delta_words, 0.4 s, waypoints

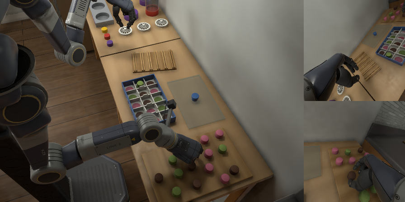R 134 809 408, 17 94 28, 90 -3 -43, 21, tips 15 22 124, 15 72 125, 6 43 74, -10 41 66, -21 39 59. L -114 640 908, 0 100 0, -100 0 5, 13, tips 15 -33 124, 24 -61 126, 6 -61 126, -10 -40 66, -22 -39 59. Base. Camera 852, 0 79 61, 100 0 0

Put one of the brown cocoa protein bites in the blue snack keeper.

R down 2 close 6t501505500i500496500m500500499r500500499l500500500 L up 1 tipaway 0 open 1t500500500i500501500m500501499r500500500l500500500 B500500500
